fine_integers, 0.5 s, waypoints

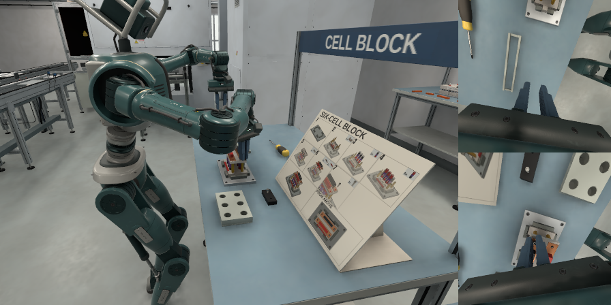R 407 -158 97, 0 0 -100, -86 -50 0, 8. L 375 160 202, 0 0 -100, -100 0 0, 20. Base. Camera 208 -949 484, 16 89 -42, 98 -18 -1
40654,-15839,9659,27217,-15657,89,756,37499,15966,20166,22224,-22204,5,2002,0,0,0

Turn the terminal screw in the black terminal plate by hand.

40115,-15783,9650,13901,-28118,35,0,37493,15963,20135,22213,-22204,0,2002,-9,8,-3
